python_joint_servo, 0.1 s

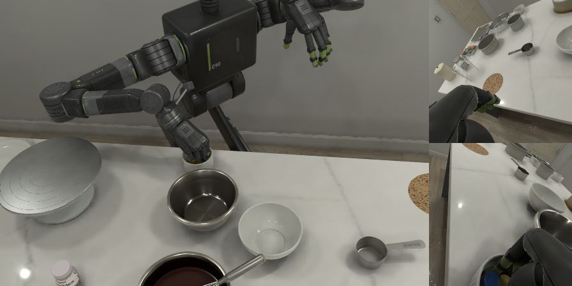R joints 126 93 -114 140 -105 59 -136, 364 -280 32, 1 16 -99, 98 19 4, 16, tips 19 17 124, 16 56 127, 5 40 64, -10 38 59, -22 38 54. L joints 118 17 -63 98 78 -114 75, 436 21 282, 0 0 -100, -100 0 0, 96, tips 15 12 123, 21 -106 124, 4 -106 125, -13 -107 122, -28 -104 102. Torso joints 230. Camera 1150 -657 884, -65 35 -68, 55 83 -11
right.servo_j([2.206, 1.625, -1.995, 2.444, -1.835, 1.038, -2.375])
right.gripper.move(0.016)
right.move_thumb(0.019, 0.017, 0.124)
right.move_index(0.016, 0.056, 0.127)
right.move_middle(0.005, 0.040, 0.064)
right.move_ring(-0.010, 0.038, 0.059)
right.move_little(-0.022, 0.038, 0.054)
left.servo_j([2.062, 0.293, -1.092, 1.703, 1.364, -1.993, 1.306])
left.gripper.move(0.096)
left.move_thumb(0.015, 0.012, 0.123)
left.move_index(0.021, -0.106, 0.124)
left.move_middle(0.004, -0.106, 0.125)
left.move_ring(-0.013, -0.107, 0.122)
left.move_little(-0.028, -0.104, 0.102)
torso.move(0.230)

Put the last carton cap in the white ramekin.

right.servo_j([2.202, 1.618, -1.998, 2.439, -1.841, 1.032, -2.371])
right.gripper.move(0.013)
right.move_thumb(0.019, 0.019, 0.124)
right.move_little(-0.021, 0.038, 0.054)
